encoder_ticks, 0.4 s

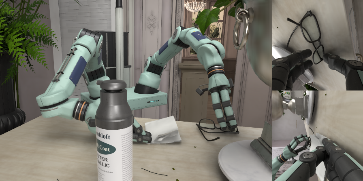R joints 7 57 -43 68 -53 -108 -93, 784 -334 38, 51 81 -29, -15 -25 -96, 0, tips 0 22 175, 15 21 191, -15 22 191. L joints -20 62 0 53 -34 41 -43, 881 -58 33, 56 -24 -79, -32 82 -48, 26, tips 0 24 176, 15 -24 178, -15 -24 178. Torso joints 426. Camera 1300 -670 294, -84 50 -22, 52 86 0
2133,2695,1554,2816,1448,823,994,0,0,22,175,15,21,191,-15,22,191,1820,2753,2048,2654,1660,2515,1556,26,0,24,176,15,-24,178,-15,-24,178,426

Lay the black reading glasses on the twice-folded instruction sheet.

2133,2698,1552,2815,1445,825,994,0,0,47,157,15,5,187,-15,7,188,1821,2754,2049,2652,1660,2517,1554,20,0,21,177,15,-20,178,-15,-19,178,426
